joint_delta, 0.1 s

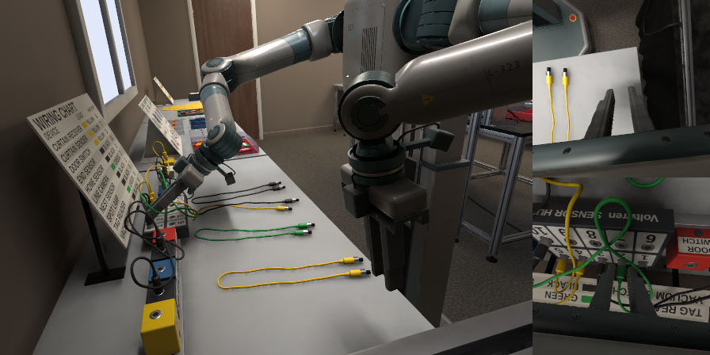R joints 77 5 -111 88 26 -81 110, 728 40 84, 76 -11 -64, 14 99 0, 22. L joints 101 87 -121 123 86 -81 36, 361 498 127, -17 0 -99, 0 100 0, 24. Torso joints 798. Base. Camera 624 841 447, -22 -90 -36, -96 26 -6

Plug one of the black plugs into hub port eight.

R535520548558609473458500 L500500500501499500500500 B500500500
